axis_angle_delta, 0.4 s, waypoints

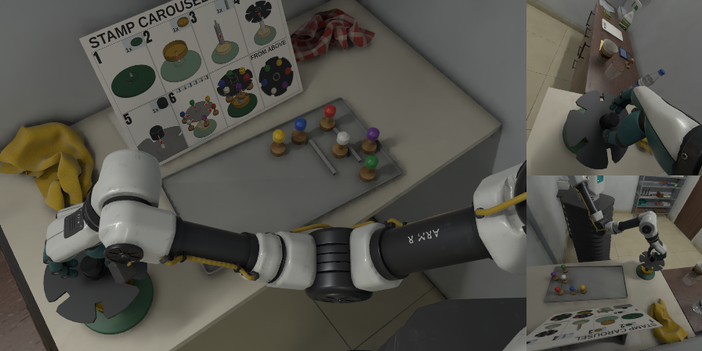R 571 -263 167, 0 -1 -100, 99 16 0, 41, tips 15 19 125, 23 75 125, 6 75 125, -10 40 66, -22 40 59. Base. Camera 322 15 885, -3 -52 -85, -100 3 2

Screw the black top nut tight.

position: 0.0 0.0 0.0; rotation: 0.01 0.01 1.00 51.2; gripper: 4.1; thumb: 0.0 0.0 0.0; index: 0.0 0.0 0.0; middle: 0.0 0.0 0.0; ring: 0.0 0.0 0.0; little: 0.0 0.0 0.0
base: 0.0 0.0 0.0
